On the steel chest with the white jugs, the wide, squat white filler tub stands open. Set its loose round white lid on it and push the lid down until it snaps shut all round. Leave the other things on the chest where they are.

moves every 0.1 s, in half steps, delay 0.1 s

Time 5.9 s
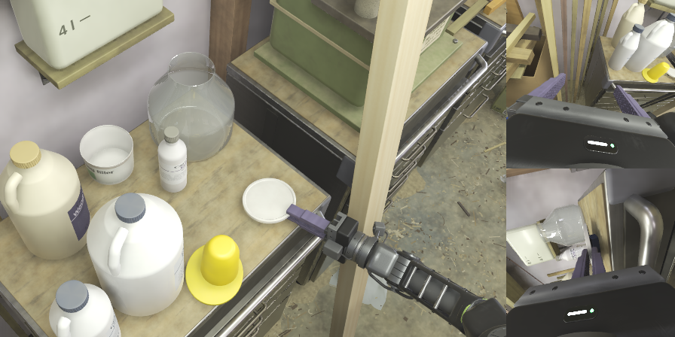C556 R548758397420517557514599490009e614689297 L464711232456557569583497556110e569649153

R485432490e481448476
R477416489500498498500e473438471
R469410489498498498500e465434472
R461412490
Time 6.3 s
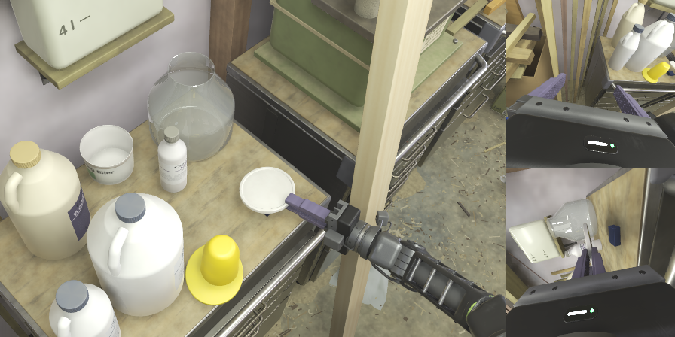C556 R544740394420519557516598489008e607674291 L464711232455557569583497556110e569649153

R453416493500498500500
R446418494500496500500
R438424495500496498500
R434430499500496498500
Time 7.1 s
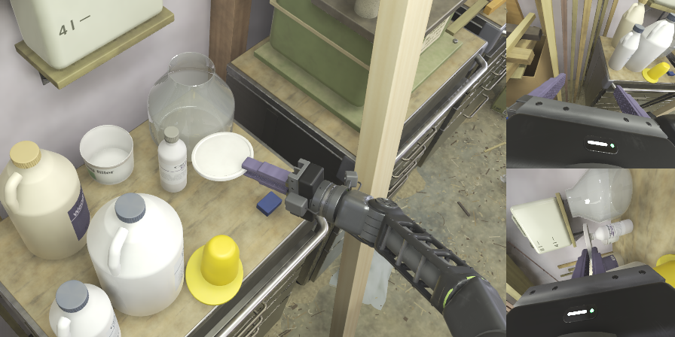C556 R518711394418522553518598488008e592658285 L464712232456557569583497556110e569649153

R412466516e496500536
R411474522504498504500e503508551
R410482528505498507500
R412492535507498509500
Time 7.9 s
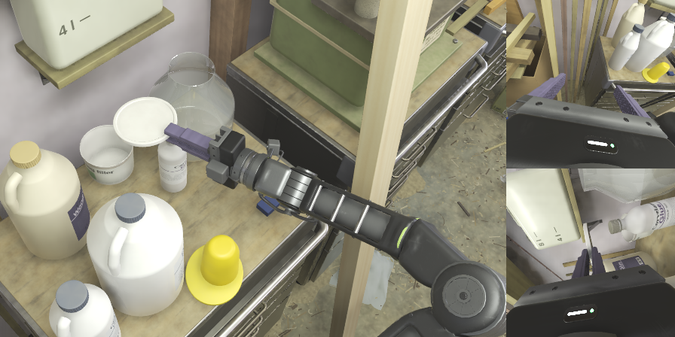C556 R480705407414509550508600495008e591666315 L464711232456557569583497556110e569649153

R480508514504502504500
hold
hold
hold
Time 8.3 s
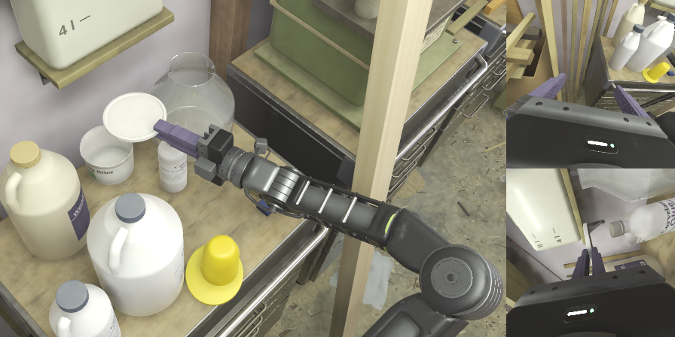C556 R478706409414507550506600497008e590668319 L464712232456557569583497556110e569649153

hold
hold
R500498498
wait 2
R496500498
R483508506498502498500
R468520515497504494500
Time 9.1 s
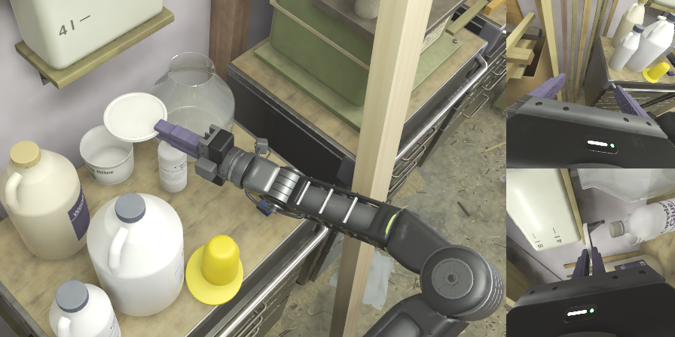C556 R478706409414507550506600497008e590668319 L464712232456557569583497556110e569649153

R456536519495508491500
R447550520493510489500
R445556520493512487500
R448558516491514487500
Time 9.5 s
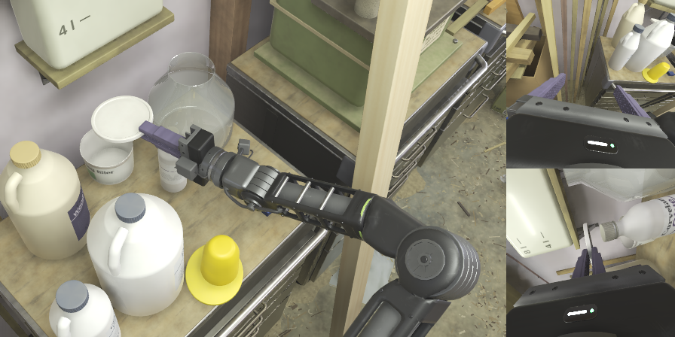C556 R469714413417513554511599492008e580665326 L464711232456557569583497556110e569649153

R454562515491514487500
R460560514493512489500
R471554511495510491500
R481544506497506494500
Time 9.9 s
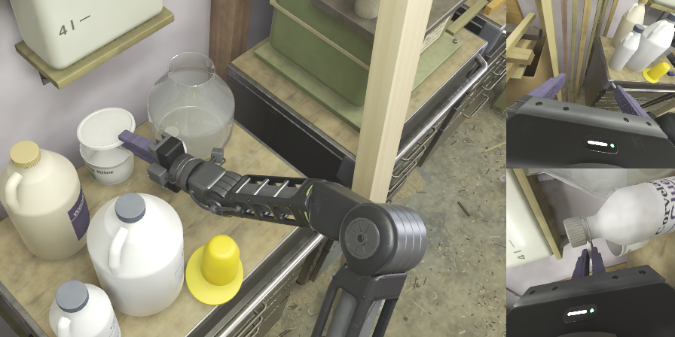C556 R457729417424524560519597485008e558661333 L464712232456557569583497556110e569649153

R490534503496504496500
R494526501
R498520498
R500516496
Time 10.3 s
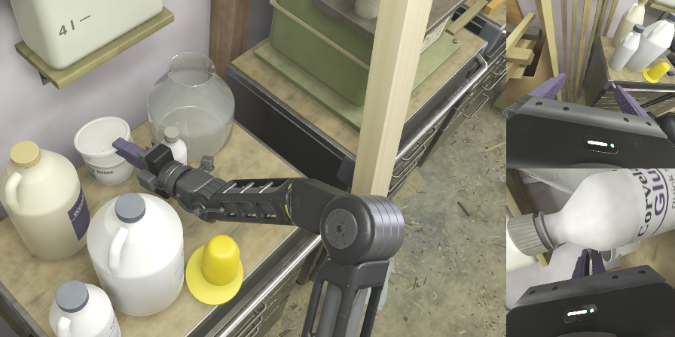C556 R455736419426527561521596483008e556664337 L464712232456557569583497556110e569649153

R500510496
R502506496
R505502494
R507498495
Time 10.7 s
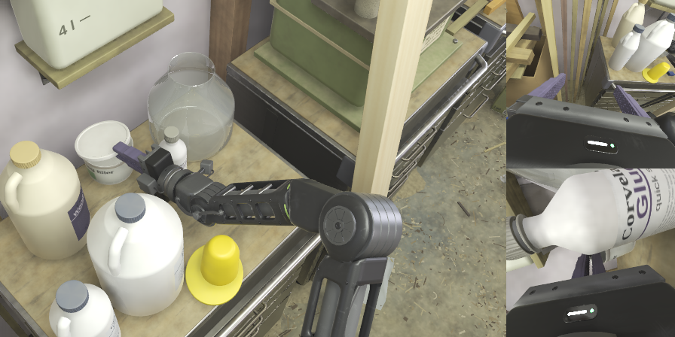C556 R455739418426527561521596483008e557665338 L464712232456557569583497556110e569649153

hold
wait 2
R500498496500500500514
R500498496500500500506
R500498498
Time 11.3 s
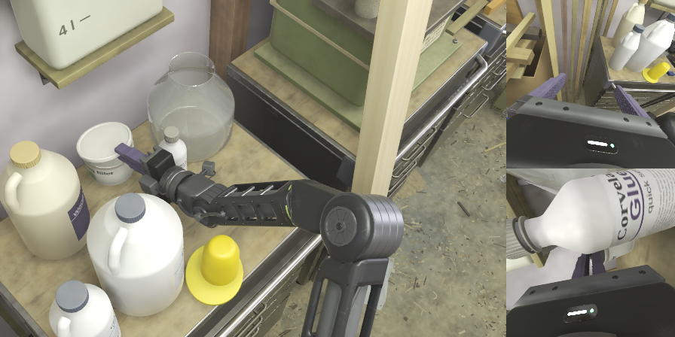C556 R456739418426527562521596483008e557665337 L464712233456557569583497556110e569649153

hold
hold
hold
R500500496
R502504496
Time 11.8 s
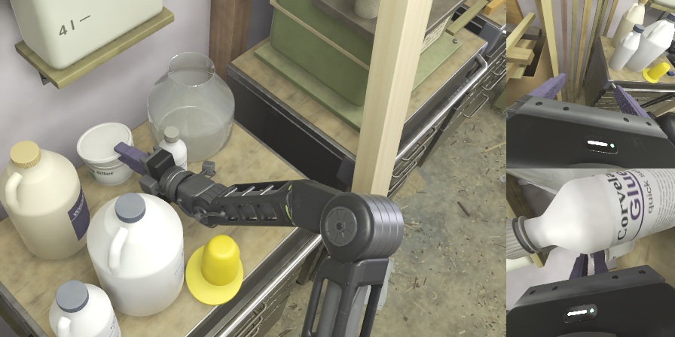C556 R456739418426527561521596483014e557665337 L464712232456557569583497556110e569649153

R505508494
R507508493
R511502489
R516496486
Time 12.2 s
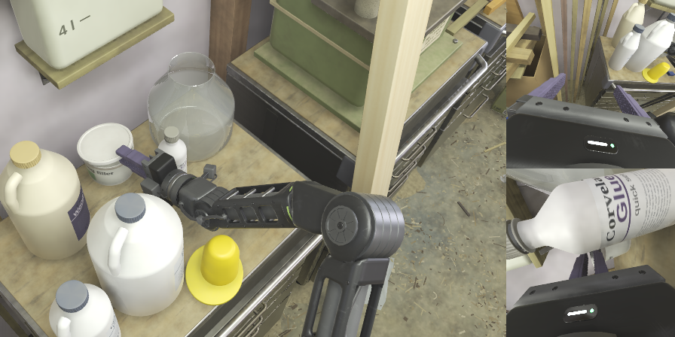C556 R457741417426527561521596483014e557665338 L464712233456557569583497556110e569649153

R516494486
hold
hold
hold
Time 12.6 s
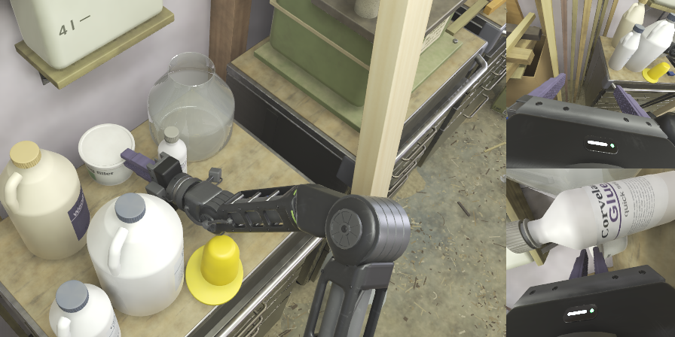C556 R459740415426527562521596483014e558663336 L464712232456557569583497556110e569649153

hold
R500490498495500493486
R500484498488500485500
R496482500482500478500
R492484503479500476500
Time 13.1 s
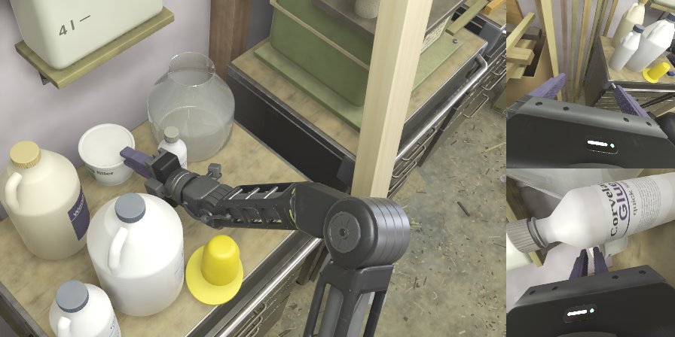C556 R459739415428534560526594478014e556660332 L464712233456557569583497556110e569649153

R487486509479500474500
R485488512479500474500
R480490516479502474500e489518523
R480494518479502474500e484530536
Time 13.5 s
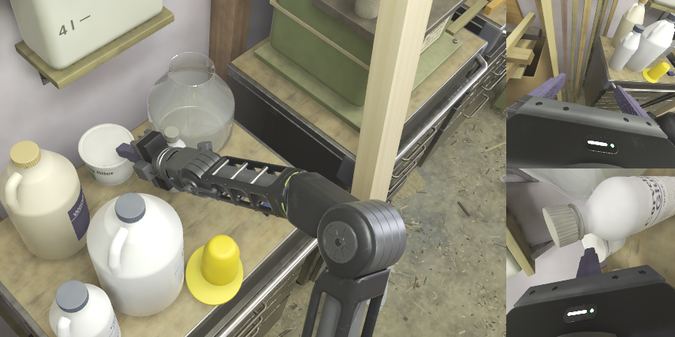C556 R456736417438559552545581462000e553658331 L464712232456557569583497556110e569649153

R477500524479502474500e473538545
R474504521479500476500e458546552
R471510523479500474500
R469516523479500474500
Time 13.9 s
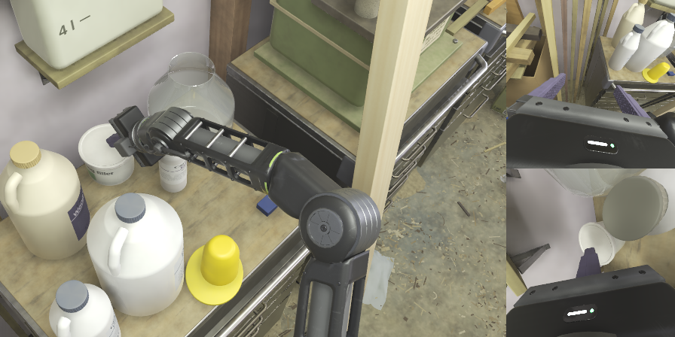C556 R451736422449575542557566452000e548665339 L464712232456557569583497556110e569649153

R472522519482500478500
R478526514488502485500
R489524507493502491500
R498518502
